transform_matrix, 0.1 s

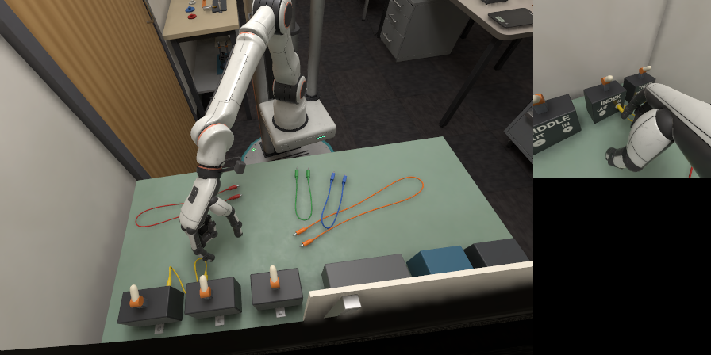R 644 -390 83, 41 20 -89, 46 -89 2, 47, tips 22 19 176, 21 114 178, 9 61 105, -14 57 94, -30 55 85. Base. Camera 927 -282 748, -56 8 -82, 27 96 -9
matrix: 0.786 0.461 0.413 0.644 0.416 -0.887 0.198 -0.390 0.458 0.016 -0.889 0.083; gripper: 0.047; thumb: 0.022 0.019 0.176; index: 0.021 0.114 0.178; middle: 0.009 0.061 0.105; ring: -0.014 0.057 0.094; little: -0.030 0.055 0.085
base: 0.000 0.000 0.000

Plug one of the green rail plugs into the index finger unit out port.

matrix: 0.710 0.608 0.355 0.632 0.548 -0.794 0.264 -0.372 0.442 0.007 -0.897 0.082; thumb: 0.021 0.019 0.177; little: -0.030 0.055 0.084
